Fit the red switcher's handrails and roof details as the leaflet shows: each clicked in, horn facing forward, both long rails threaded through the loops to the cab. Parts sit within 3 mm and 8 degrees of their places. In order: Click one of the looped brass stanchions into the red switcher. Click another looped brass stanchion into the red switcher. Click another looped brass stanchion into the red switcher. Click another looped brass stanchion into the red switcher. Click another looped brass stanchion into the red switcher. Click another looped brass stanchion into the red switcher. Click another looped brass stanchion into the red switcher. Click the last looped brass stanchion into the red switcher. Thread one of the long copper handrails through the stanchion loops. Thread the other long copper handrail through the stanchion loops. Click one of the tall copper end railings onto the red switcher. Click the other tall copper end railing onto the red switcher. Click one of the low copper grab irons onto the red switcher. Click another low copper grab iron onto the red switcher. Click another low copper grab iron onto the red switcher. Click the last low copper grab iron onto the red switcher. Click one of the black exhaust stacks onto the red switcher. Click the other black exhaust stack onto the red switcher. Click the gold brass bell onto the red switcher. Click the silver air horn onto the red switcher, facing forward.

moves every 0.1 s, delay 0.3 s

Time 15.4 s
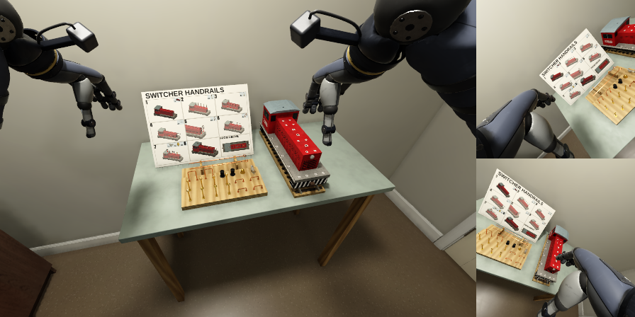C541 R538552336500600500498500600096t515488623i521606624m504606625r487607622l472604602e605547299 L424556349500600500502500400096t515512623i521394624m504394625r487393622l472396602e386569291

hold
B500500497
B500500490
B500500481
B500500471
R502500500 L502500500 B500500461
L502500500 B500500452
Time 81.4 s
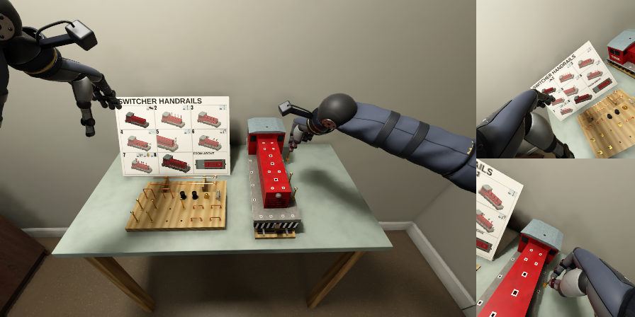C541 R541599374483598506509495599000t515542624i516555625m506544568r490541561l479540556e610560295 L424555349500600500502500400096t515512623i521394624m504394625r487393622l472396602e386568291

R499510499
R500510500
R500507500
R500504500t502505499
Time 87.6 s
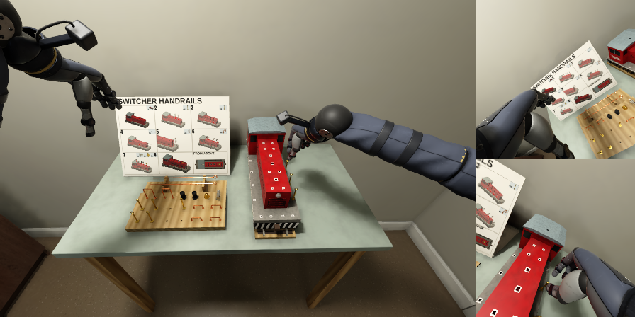C541 R539600373483598506509495599006t515532625i515562625m506544574r490540566l479539559e610561295 L424555349500600500502500400096t515512623i521394624m504394625r487393622l472396602e386568291

R481491492500500503500
R476494490501500505500
R473496489501500506500
R472497490501500507500
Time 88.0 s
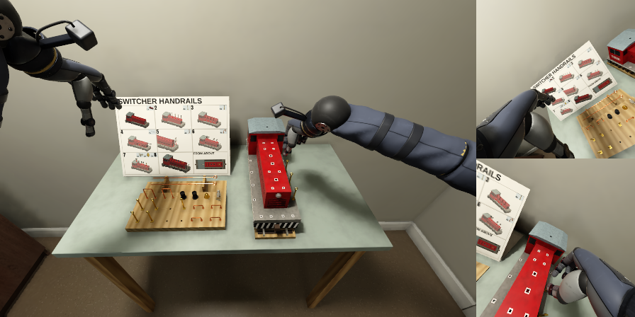C541 R533595370480598507509495599006t515532625i515562625m506544574r490540566l479539559e608559297 L424555349500600500502500400096t515512623i521394624m504394625r487393622l472396602e386568291

R470497489501500507500
R469497488501500508500
R467496487501500508500
R466495487501500508500
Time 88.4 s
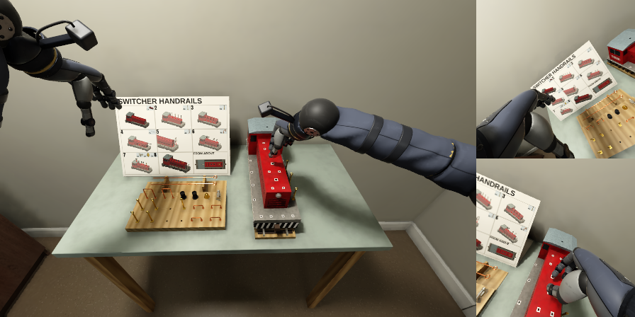C541 R521593366471595508510494599006t515532625i515562625m506544574r490540566l479539559e604561300 L424555349500600500502500400096t515512623i521394624m504394625r487393622l472396602e386568291

R465500487501500506500
R465509489500500503500
R465515490
R465516490
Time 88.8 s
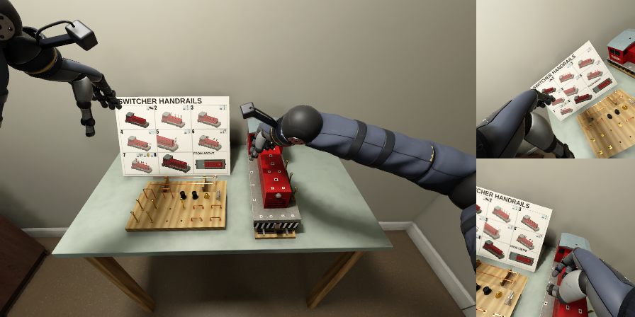C541 R506592360461591510510494599006t515532625i515562625m506544574r490540566l479539559e598563304 L424555349500600500502500400096t515512623i521394624m504394625r487393622l472396602e386568291

R466516490
R466516489
R467515490
R468514490
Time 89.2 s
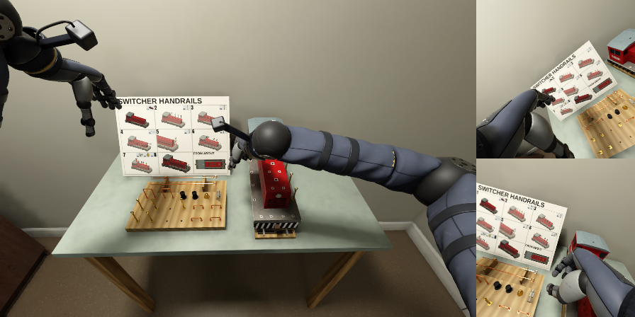C541 R489600355460591509510494599006t515532625i515562625m506544574r490540566l479539559e586567310 L424555349500600500502500400096t515512623i521394624m504394625r487393622l472396602e386568291

R469514491
R470513491
R472513491
R473513492
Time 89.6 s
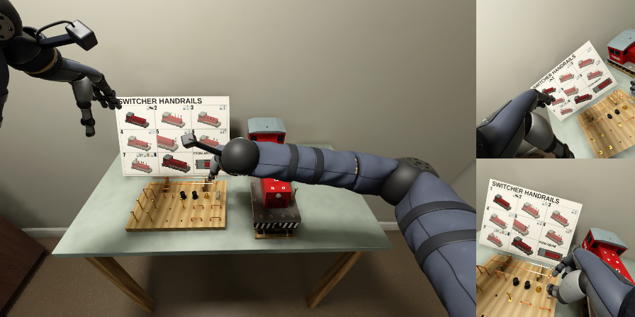C541 R476605352460591509510494599006t515532625i515562625m506543574r490540566l479539559e573571313 L424555349500600500502500400096t515512623i521394624m504394625r487393622l472396602e386568291

R476515493
R480516495
R483516496
R485515496
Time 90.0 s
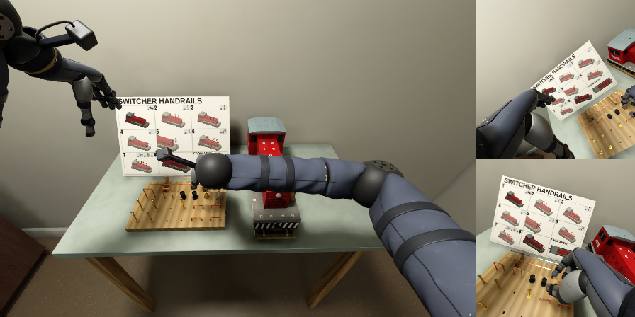C541 R465611349460591509510494599006t515532625i515562625m506543574r490540566l479539559e562574314 L424555349500600500502500400096t515512623i521394624m504394625r487393622l472396602e386568291

R487512496
R489509497
R492509498
R497511500
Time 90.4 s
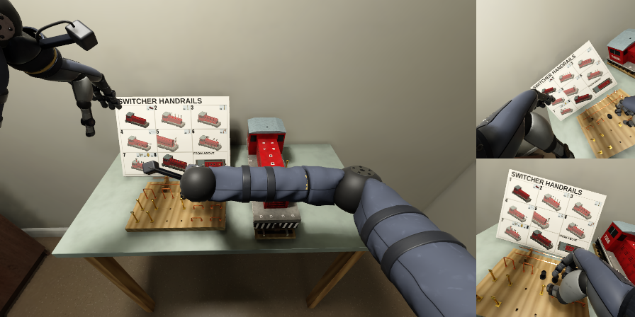C541 R458617347460591510510494599006t515532625i515562625m506543574r490540566l479539559e556577314 L424555349500600500502500400096t515512623i521394624m504394625r487393622l472396602e386568291

R500511500
R500510500
R500508500
R500506500
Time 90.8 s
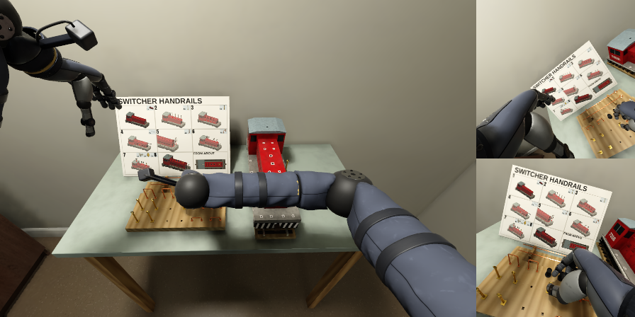C541 R456622347460591510510494599006t515532625i515562625m506543574r490540566l479539559e553579313 L424555349500600500502500400096t515512623i521394624m504394625r487393622l472396602e386568291

R500504500
hold
hold
hold
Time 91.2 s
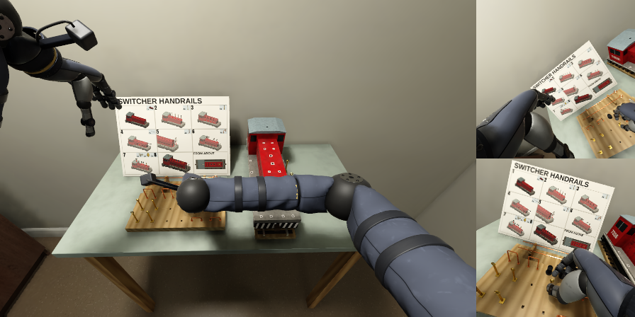C541 R456625347460591510510494599006t515532625i515562625m506543574r490540566l479539559e553581313 L424555349500600500502500400096t515512623i521394624m504394625r487393622l472396602e386568291

R500501500
R500502500t500505500i501496500
Rt500506500
Rt500506500i500495500
Rt500506500i500495500
Rt500505500i500495500
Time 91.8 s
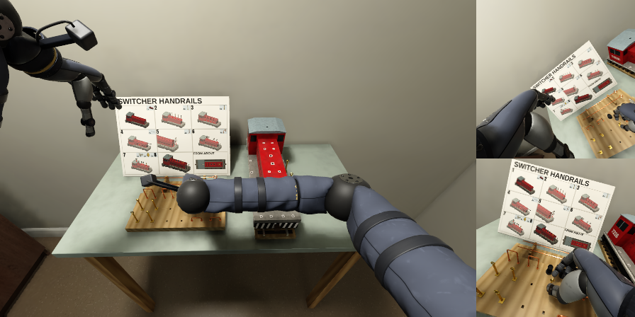C541 R456626347460591510510494599001t515535625i516559625m506543574r490540566l479539559e553581312 L424555349500600500502500400096t515512623i521394624m504394625r487393622l472396602e386568291

Rt500505500i501495500
Rt500504499i501497499
Rt500507497i501494497m501500497r500500497l500500498
R501501500
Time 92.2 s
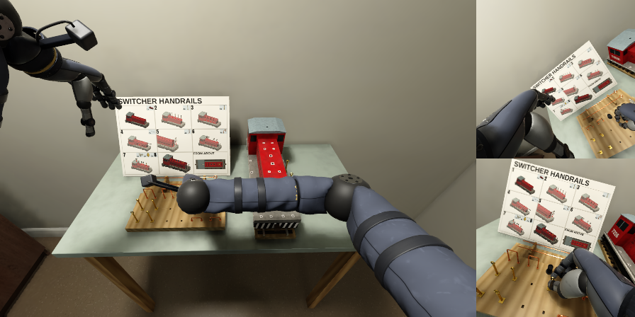C541 R456625347460591510510494599000t515540625i516555626m506543574r490540566l479539559e553581313 L424555349500600500502500400096t515512623i521394624m504394625r487393622l472396602e386568291

Rt501508498i501493498m500500497r500500497l500500497
Rm500500497r500500497
Rm500500497r500500497l501501498
Rt501506498i501494498m500500497r500501498l500501498
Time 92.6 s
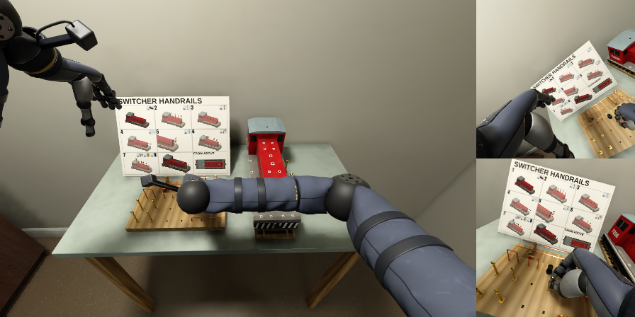C541 R456626347460591510510494599000t515541625i516555625m506543571r490540563l479540557e553581312 L424555349500600500502500400096t515512623i521394624m504394625r487393622l472396602e386568291

hold
hold
R499497500
R499493500
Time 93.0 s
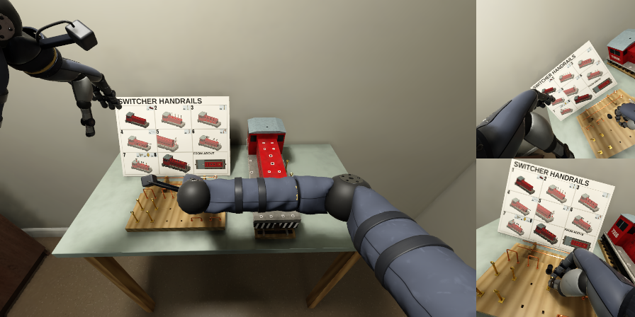C541 R456625347460591510510494599000t515541625i517555626m506544567r490541560l478541554e553581313 L424555349500600500502500400096t515512623i521394624m504394625r487393622l472396602e386568291

R500490500
R500490500
R500489500
R500488499
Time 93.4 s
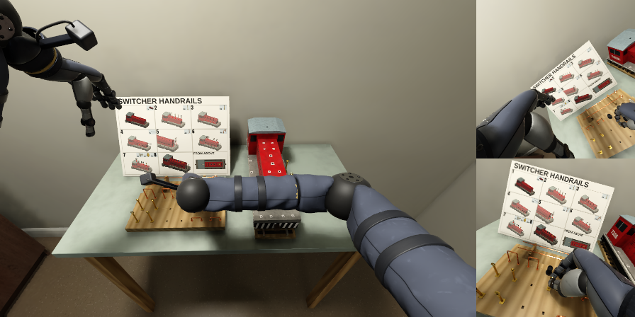C541 R456623347460591510510494599000t515541625i517555626m506543567r490541560l478541554e553580313 L424555349500600500502500400096t515512623i521394624m504394625r487393622l472396602e386568291

R500487499
R501485500
R503483501
R507483502
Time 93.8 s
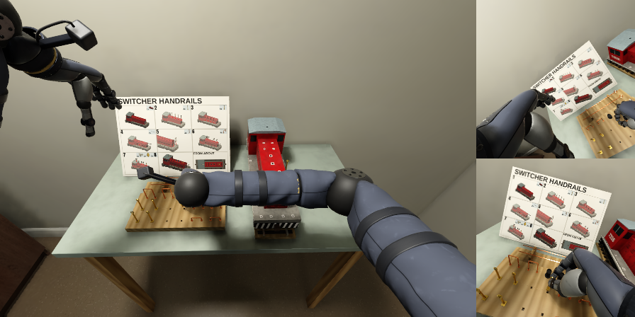C541 R456617347460591510510494599000t515541625i517555626m506543567r490541560l478541554e553577314 L424555349500600500502500400096t515512623i521394624m504394625r487393622l472396602e386568291

R513485503
R518487504
R521487505
R523487506e522496499
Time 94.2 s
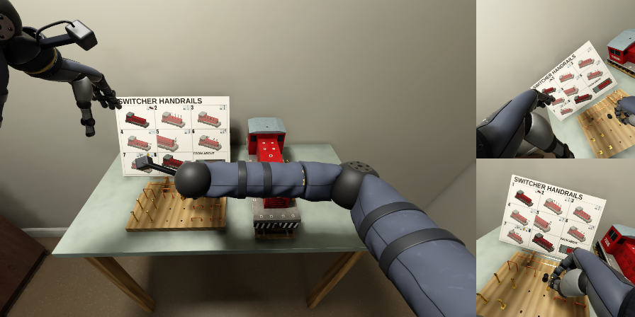C541 R459611347460591510510494599000t515541625i517555626m506543567r490541560l478541554e557573315 L424555349500600500502500400096t515512623i521394624m504394625r487393622l472396602e386568291

R524485506
R525485506
R526484506
R527484507
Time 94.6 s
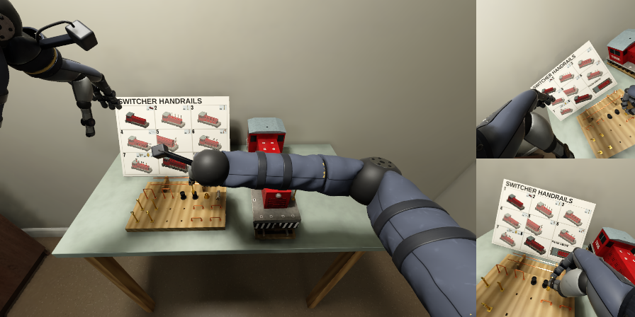C541 R470605350460591510510494599000t515541625i517555626m506543567r490541560l478541554e566571314 L424555349500600500502500400096t515512623i521394624m504394625r487393622l472396602e386568291

R529484510
R530484513
R529485514
R529485514i501494498
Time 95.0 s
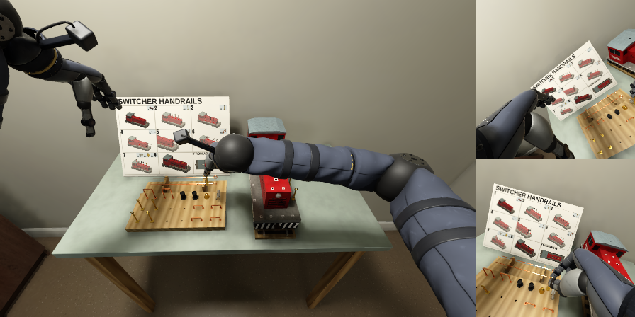C541 R480599353460591510510494599000t515541625i517555626m506543567r490541560l478541554e577567313 L424555349500600500502500400096t515512623i521394624m504394625r487393622l472396602e386568291

R530484515
R530484515
R530485514t501507498
R530485513
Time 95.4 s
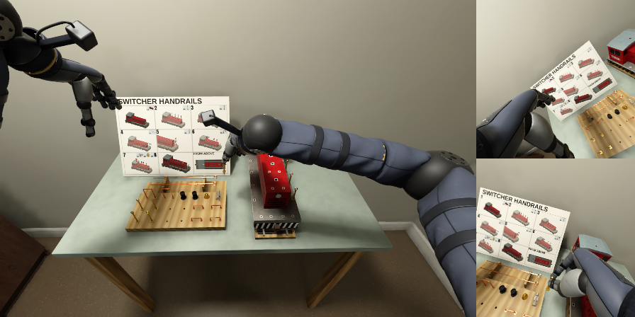C541 R493592359460591510510494599000t515541625i517555626m506543567r490541560l478541554e587563309 L424555349500600500502500400096t515512623i521394624m504394625r487393622l472396602e386568291

R531488514i500493498r500501499
R532492515
R532496516i501493498
R532498515
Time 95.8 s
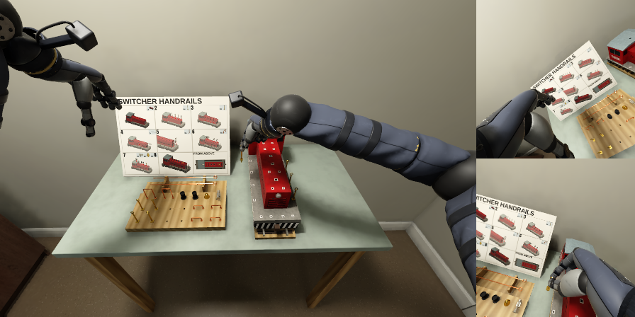C541 R506586365460591510510494599000t515541625i516555626m506543567r490541560l478541554e596560305 L424555349500600500502500400096t515512623i521394624m504394625r487393622l472396602e386568291

R532499515t501506498i501495498
R531499515
R530498515r500499501
R529499514m500500501
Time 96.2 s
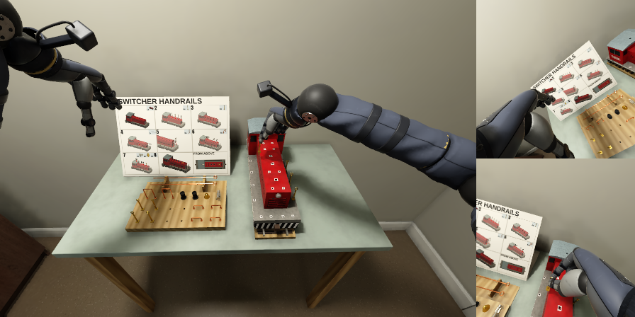C541 R520585372460591509510494599000t515541625i516554626m506543567r490542559l478541554e604560300 L424555349500600500502500400096t515512623i521394624m504394625r487393622l472396602e386568291

R526503513
R524509513
R521514513
R518517512
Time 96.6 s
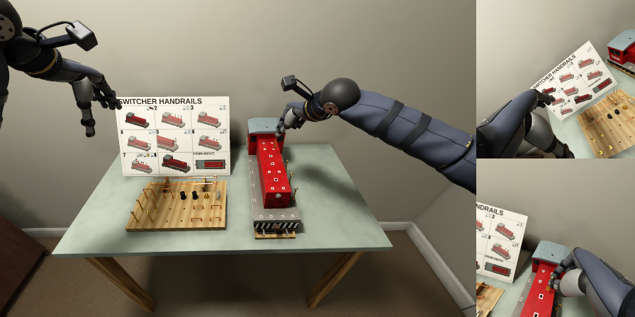C541 R533585378460591509510494599000t515541625i516555626m506543568r490541560l478541554e609560296 L424555349500600500502500400096t515512623i521394624m504394625r487393622l472396602e386568291

R516517511
R514516510
R507517508
R501518505
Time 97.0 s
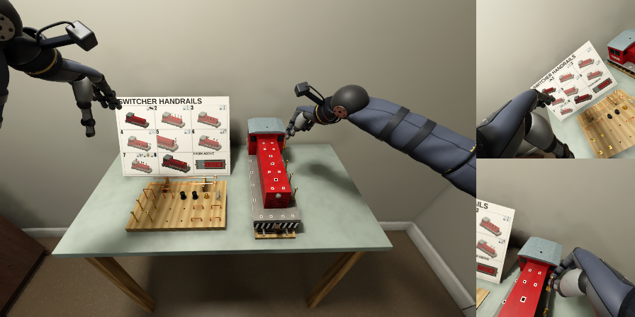C541 R541591384460591509510494599000t515541625i516555626m506543568r490541560l478541554e610563294 L424555349500600500502500400096t515512623i521394624m504394625r487393622l472396602e386568291

R498517504
R497516504
R497513503
R498512502
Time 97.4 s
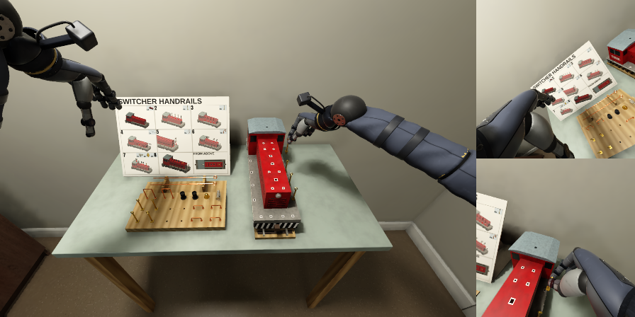C541 R542599386460591509510494599000t515541625i516555626m506543568r490541560l478541554e610566295 L424555349500600500502500400096t515512623i521394624m504394625r487393622l472396602e386568291

R498510503
R498509503
R499507502
R500505501
